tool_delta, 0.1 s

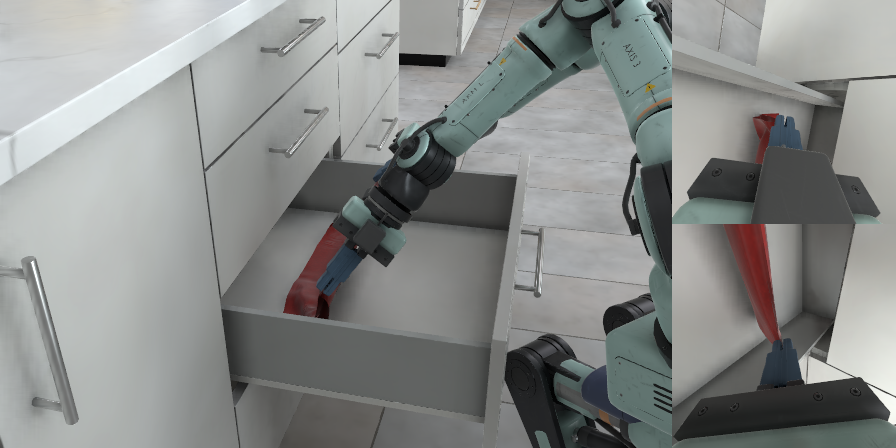R 70 576 1229, -64 64 44, -67 -74 11, 2. L -30 575 873, -63 73 -24, -77 -60 22, 2. Camera 1075, -1 48 88, 100 3 0

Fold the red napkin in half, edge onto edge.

R504437497517504499500 L497438510509501503498
